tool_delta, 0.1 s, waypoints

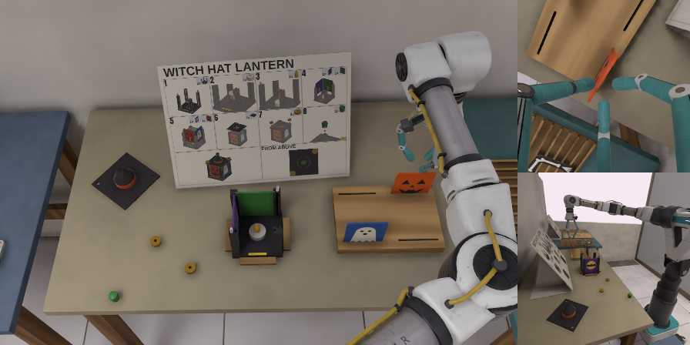R 301 898 614, -1 100 -1, -1 1 100, 24, tips 0 -18 200, 16 9 199, -16 10 199. Base. Camera 1048, -4 83 55, 100 4 0

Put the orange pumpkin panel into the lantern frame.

R496502508499499501501i499500500m499500499 B500501500
